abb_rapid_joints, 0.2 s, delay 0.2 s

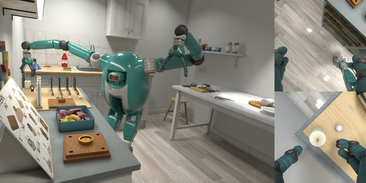R joints 62 112 -77 52 -55 81 35, 277 -770 137, 0 1 -100, -18 98 1, 73, tips 0 -46 146, 12 44 147, -12 45 147. L joints 117 125 -67 116 -66 100 -67, 325 453 339, 30 0 -95, 0 -100 0, 126, tips 0 75 145, 12 -74 147, -12 -74 147. Torso joints 451. Base. Camera 1352 666 451, -90 -36 -23, -39 91 10
T_ROB_R: MoveAbsJ [62.3,111.9,-77.0,52.4,-55.0,80.7,34.8], vmax, fine, tool0;
T_ROB_R: g_MoveTo 73.2;
T_ROB_R: Set_thumb [0.0,-45.8,145.7];
T_ROB_R: Set_index [11.5,44.4,146.6];
T_ROB_R: Set_middle [-11.5,44.5,146.7];
T_ROB_L: MoveAbsJ [117.1,124.7,-66.5,116.3,-66.1,100.5,-67.0], vmax, fine, tool0;
T_ROB_L: g_MoveTo 126.1;
T_ROB_L: Set_thumb [0.0,75.1,145.4];
T_ROB_L: Set_index [11.5,-74.1,146.5];
T_ROB_L: Set_middle [-11.5,-74.1,146.5];
Set_torso [450.8];
Set_base [0.0,0.0,0.0];

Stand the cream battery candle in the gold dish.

T_ROB_R: MoveAbsJ [61.1,110.1,-78.0,49.5,-53.7,79.4,32.8], vmax, fine, tool0;
T_ROB_R: g_MoveTo 74.2;
T_ROB_R: Set_thumb [0.0,-46.7,145.7];
T_ROB_R: Set_index [11.5,44.7,146.6];
T_ROB_R: Set_middle [-11.5,45.1,146.6];
T_ROB_L: MoveAbsJ [117.1,124.7,-66.5,116.3,-66.1,100.5,-66.9], vmax, fine, tool0;
Set_base [0.1,0.1,0.0];
